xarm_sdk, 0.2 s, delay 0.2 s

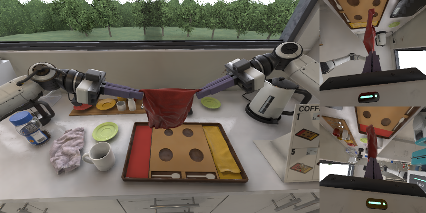R 511 -162 292, -2 88 -47, -100 -2 0, 2. L 512 46 296, 7 -95 -30, 100 7 0, 2. Base. Head -3 39. Camera 156 -5 530, 78 -4 -63, -5 -100 0
right.set_servo_cartesian([511.4, -161.9, 292.2, -179.6, 62.3, -88.4])
right.set_gripper_position(10)
left.set_servo_cartesian([511.9, 45.7, 296.1, -179.5, 72.3, 94.6])
left.set_gripper_position(12)
base.move(0.0, 0.0, 0.0)
head.move(-3.0, 39.0)

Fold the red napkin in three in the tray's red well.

right.set_servo_cartesian([511.2, -165.9, 292.3, -179.8, 62.0, -88.6])
right.set_gripper_position(1)
left.set_servo_cartesian([512.2, 51.0, 296.1, -179.3, 72.5, 95.0])
left.set_gripper_position(0)
base.move(0.1, -0.1, 0.0)
